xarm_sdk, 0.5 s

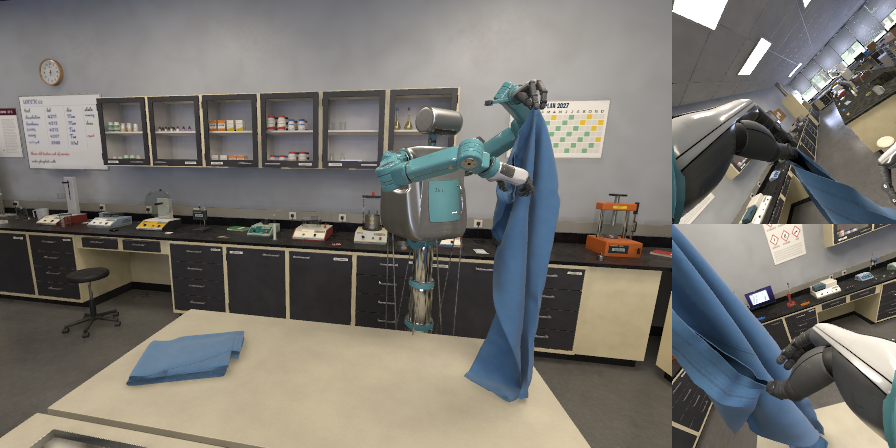R 531 -178 718, -39 75 -54, 90 42 -7, 30, tips 15 25 125, 21 69 126, 4 71 125. L 516 -73 976, 58 -28 -77, -69 34 -64, 0, tips 16 -40 126, 23 -50 126, 6 -52 126. Base. Camera 1112 -1147 778, -85 49 -18, 49 87 1
right.set_servo_cartesian([530.9, -177.7, 718.1, -172.5, -57.0, 108.6])
right.set_gripper_position(269)
right.move_thumb(15.4, 24.6, 124.8)
right.move_index(20.8, 69.4, 125.7)
right.move_middle(4.0, 70.6, 125.2)
left.set_servo_cartesian([515.6, -73.0, 976.2, -140.1, 0.0, -116.2])
left.set_gripper_position(0)
left.move_thumb(15.6, -40.0, 125.9)
left.move_index(22.8, -50.1, 125.6)
left.move_middle(5.6, -51.5, 126.3)
base.move(0.0, 0.0, 0.0)

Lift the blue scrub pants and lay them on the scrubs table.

right.set_servo_cartesian([519.1, -153.9, 704.3, -172.5, -57.0, 108.5])
right.set_gripper_position(259)
right.move_thumb(15.2, 25.1, 124.8)
right.move_index(20.8, 68.4, 125.2)
right.move_middle(4.0, 68.9, 125.2)
left.set_servo_cartesian([515.0, -72.8, 977.3, -140.1, 0.0, -116.3])
left.set_gripper_position(4)
left.move_thumb(18.8, -74.2, 110.3)
left.move_index(18.3, -29.8, 116.0)
left.move_middle(4.8, -41.2, 120.3)
base.move(-0.1, -0.2, 0.0)
